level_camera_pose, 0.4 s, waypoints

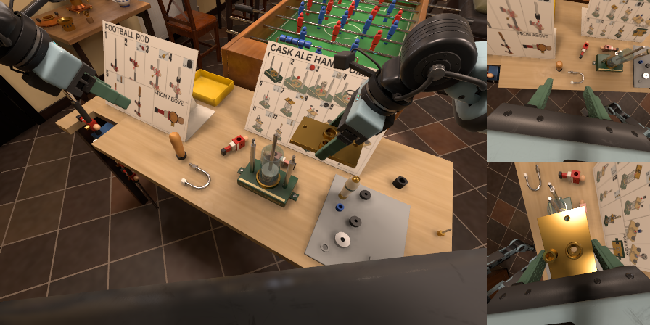R 179 336 304, -29 94 17, 49 0 87, 84. L -250 256 345, 32 87 38, 77 0 -63, 60. Base. Camera 580, 0 81 59, 100 0 0
R545584326471594517549500587084 L437564336532587538577500437060 B500500500

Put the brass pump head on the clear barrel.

R519582333470594517550500587075 L437564336532587539577500436060
